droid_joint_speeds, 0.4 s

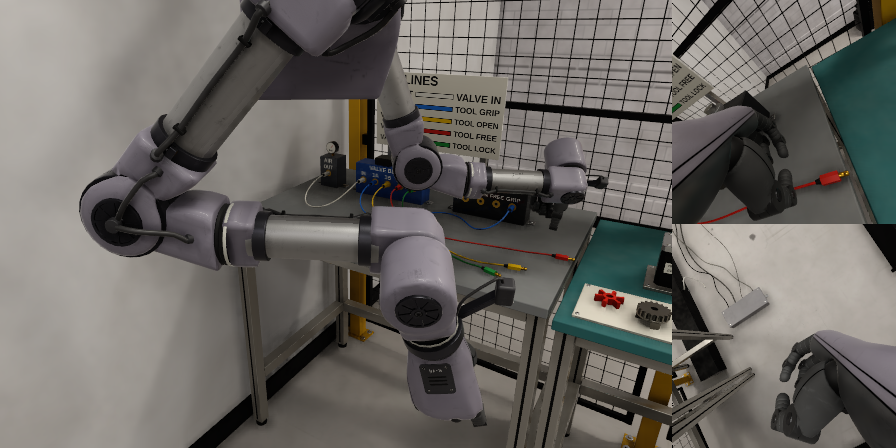R joints -50 -2 138 15 -73 93, 183 -189 122, 28 79 -55, 11 -60 -80, 5, tips 15 32 109, 22 61 109, 5 43 74, -11 40 66, -27 37 60. L joints 13 5 74 -32 -79 81, 488 412 77, 0 0 -100, -21 -98 0, 5, tips 15 -32 109, 22 -61 109, 5 -44 74, -11 -40 66, -27 -38 60. Torso joints 608. Base. Camera 56 -710 559, -7 92 -39, 100 7 -2

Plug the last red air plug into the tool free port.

[0.00, 0.01, 0.00, 0.00, 0.00, 0.01, 0.95, 0.000, 0.000, 0.000, 0.000, 0.000, 0.000, 0.000, 0.000, 0.000, 0.000, 0.000, 0.000, 0.000, 0.000, 0.000, 0.02, -0.02, -0.10, -0.03, 0.07, 0.05, 0.94, 0.000, 0.000, 0.000, 0.000, 0.000, 0.000, 0.000, 0.000, 0.000, 0.000, 0.000, 0.000, 0.000, 0.000, 0.000, 0.000, 0.000, 0.000, 0.000]
